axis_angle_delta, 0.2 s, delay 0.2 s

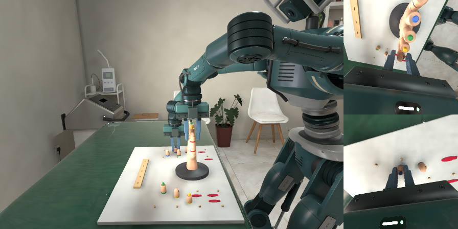R 515 -192 35, 0 1 -100, -100 -1 0, 17. L 444 71 190, 0 1 -100, -100 -3 0, 29. Base. Camera 478 810 452, 5 -97 -24, -100 -4 -4

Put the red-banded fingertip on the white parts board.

right position: 0.0 0.0 0.0; rotation: 0.20 0.94 -0.28 0.1; gripper: 3.0
left position: 0.0 0.0 0.0; rotation: -0.56 -0.63 -0.53 0.1; gripper: 1.1
base: 0.0 0.0 0.0
